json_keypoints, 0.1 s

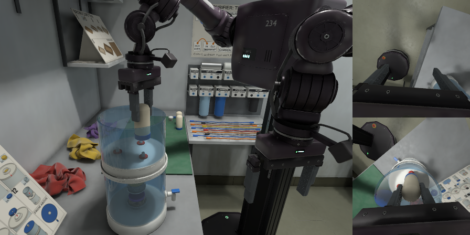R 546 -3 1133, 0 0 -100, 87 50 0, 41. L 383 300 1045, 0 0 -100, 94 -33 0, 110. Base. Camera 726 469 1322, -48 -80 -36, -86 50 3
{"right": {"points": [546.4, -3.6, 1253.4, 519.9, -18.5, 1133.3, 572.9, 12.0, 1133.4]}, "left": {"points": [383.9, 300.3, 1165.2, 444.6, 278.0, 1045.0, 322.0, 321.4, 1045.4]}, "base": [0.0, 0.0, 0.000]}

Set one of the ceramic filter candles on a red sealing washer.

{"right": {"points": [546.8, -2.9, 1221.9, 524.8, -15.1, 1101.8, 569.3, 10.5, 1102.0]}, "left": {"points": [383.7, 300.3, 1165.2, 444.4, 278.1, 1045.0, 321.8, 321.5, 1045.4]}, "base": [0.1, 0.0, 0.000]}
